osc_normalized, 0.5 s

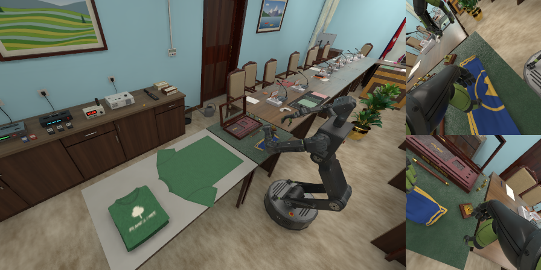R 443 -234 141, 0 0 -100, 100 0 0, 55, tips 15 12 124, 21 82 125, 4 82 125, -13 82 122, -27 85 110. L 457 17 39, 0 -1 -100, -1 100 -1, 44, tips 15 -17 124, 21 -77 125, 4 -76 125, -12 -77 122, -28 -79 109. Base. Camera -81 1468 1147, 58 -53 -62, -66 -75 4

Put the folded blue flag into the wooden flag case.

[0.000, 0.000, 0.000, 0.000, 0.000, 0.000, -0.14, 0.000, 0.000, 0.000, 0.000, 0.000, 0.000, 0.000, 0.000, 0.000, 0.000, 0.000, 0.000, 0.000, 0.000, 0.000, 0.003, 0.001, -0.044, 0.000, 0.000, 0.000, 0.07, 0.000, 0.000, 0.000, 0.000, 0.000, 0.000, 0.000, 0.000, 0.000, 0.000, 0.000, 0.000, 0.000, 0.000, 0.000, 0.000, 0.000, 0.000]
